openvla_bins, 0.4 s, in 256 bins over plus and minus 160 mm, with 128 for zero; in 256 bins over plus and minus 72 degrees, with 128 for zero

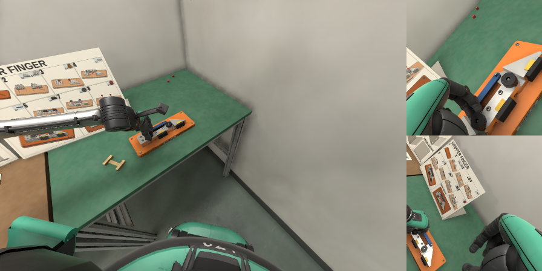R -43 -283 261, 2 63 78, -91 -32 28, 8, tips 15 31 125, 15 63 125, 6 43 74, -10 40 66, -21 39 59. L -208 -6 520, 3 62 78, 30 74 -60, 27, tips 15 -25 124, 24 -67 125, 6 -68 125, -10 -42 59, -22 -41 54. Base. Camera 453, -2 -63 -78

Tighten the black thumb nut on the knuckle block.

128 128 128 128 128 128 19 128 128 128 128 128 128 128 128 128 128 128 128 128 128 128 128 128 129 128 117 115 69 128 126 128 128 127 129 128 129 128 128 129 131 128 129 130 128 128 128
